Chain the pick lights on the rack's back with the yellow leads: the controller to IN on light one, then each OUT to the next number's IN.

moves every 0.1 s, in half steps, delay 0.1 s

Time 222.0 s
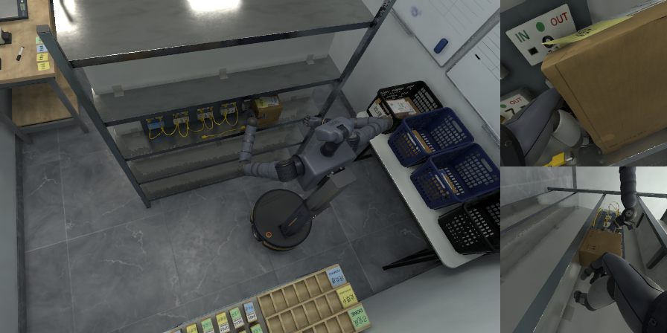C563 R658903554475557578405500469013t515527624i515567626m506544574r490540566l478539560e761836511 L558912555522594527537517409033t514486625i515421625m506456574r490460566l478461559e544891441

L503500501
L514500506
L531500511
L544502515
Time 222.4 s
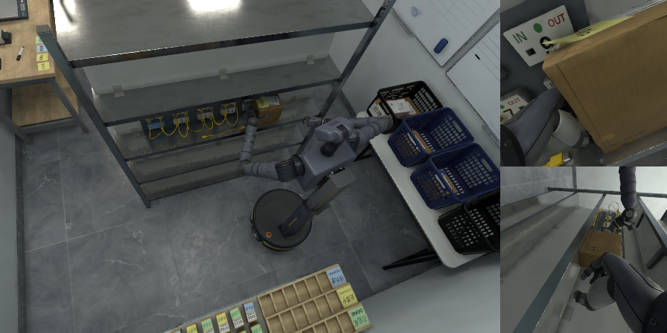C563 R658903553475557578405500469013t515527624i515567626m506544574r490540566l478539560e761836511 L561912555522594527537517409032t514486625i515421625m506456574r490460566l478461559e545891443

L555502518t503500500
L560500520i501501500
L563500521
L563500521
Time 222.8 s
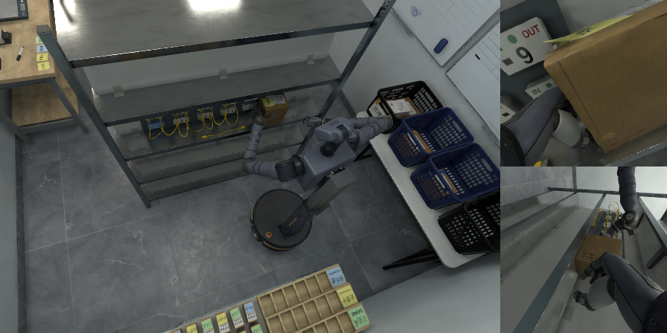C563 R658903553475557578405500469013t515527624i515567626m506544574r490540566l478539560e761836511 L572912559522594527537517409032t515486625i515421625m506456574r490460566l478461559e550893447

L560498520i501500500
L561500522
L564500523e534500530
L563500521
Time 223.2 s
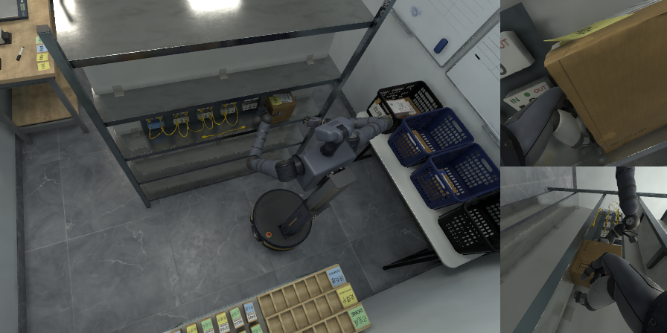C563 R658903553475557578405500469013t515527624i515567626m506544574r490540566l478539560e761836511 L584912564522594526537517409032t516486624i515421625m506456574r490460566l478461559e558894453

L560500520
L561500522t501500500
L561498522
L550500517
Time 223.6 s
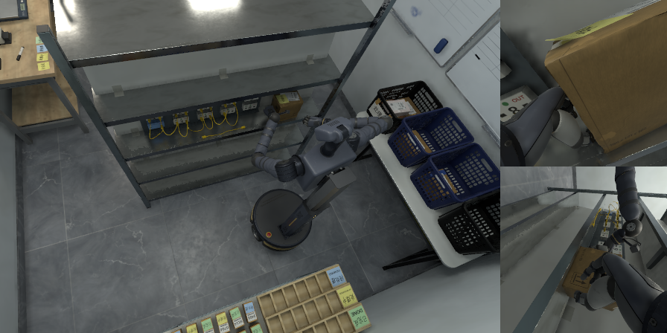C563 R658903553475557578405500469013t515527624i515567626m506544574r490540566l478539560e761836511 L599912569522594526537517409032t516486624i515421625m506456574r490460566l478461559e568894461

L531498506
L499486478t500500499
R497500499 L480476450
R486500496500496500500 L471482445496502514500t499500500i499500500
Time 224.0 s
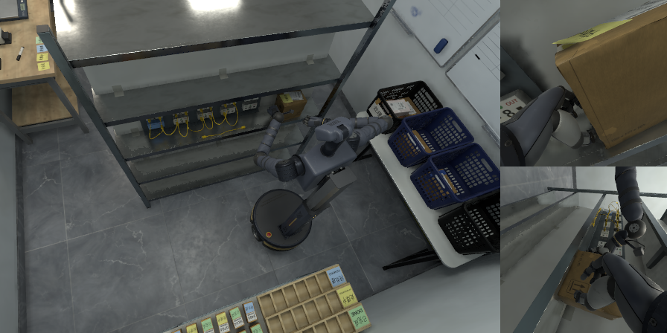C563 R658903554474557578405500469013t515527624i515567626m506544574r490540566l478539560e761836511 L602910566522594527537517409032t516485624i516421625m506456574r490460566l478461559e569894461

R474500494500490500500 L474492455491506530500e467490493
R470502495500488500500 L477496465489508535500
R471504497500488500500 L479496468488508536500
R473502496500488500500 L479496466488506536500
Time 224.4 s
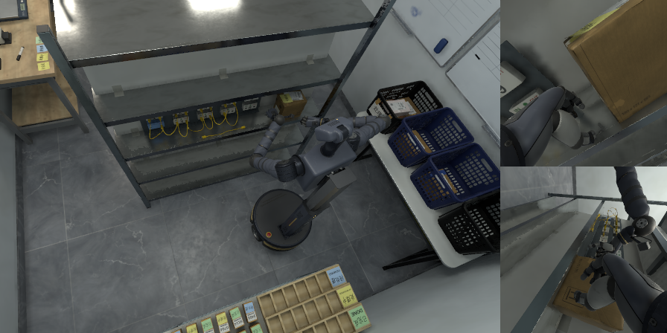C563 R652903552469557576407500462013t515527624i515567626m506544574r490540566l478539560e759837513 L595909556503598520529519406032t515486624i515421625m506456574r490460566l478461559e563894457

R472500494500486500500 L480494463489506535500
R471500493500486500500 L478494459489508535500
R469500494500488500500 L477494460489508535500
R469502494500488500500 L478496462489506535500
